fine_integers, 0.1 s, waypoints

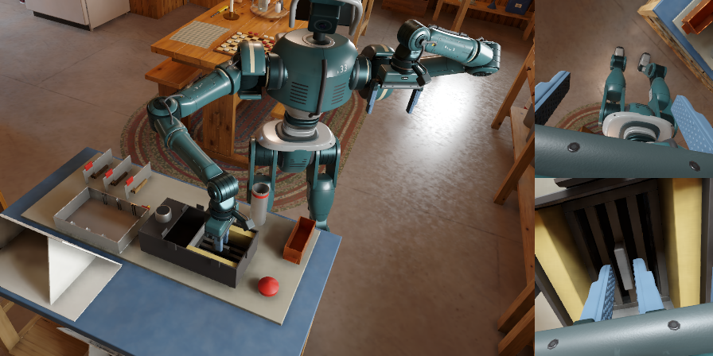R 498 -323 96, 0 0 -100, 86 -50 0, 22. L 317 149 418, 0 0 -100, 0 -100 0, 110. Base. Camera 1257 -388 1000, -74 17 -65, 14 99 9
49805,-32317,9599,-27200,-15653,21,2173,31697,14865,41845,31415,9,-3,11000,0,0,0

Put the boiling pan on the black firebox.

49794,-32289,12038,-27206,-15631,29,2173,31751,14799,41810,31414,7,1,11000,-15,8,-2
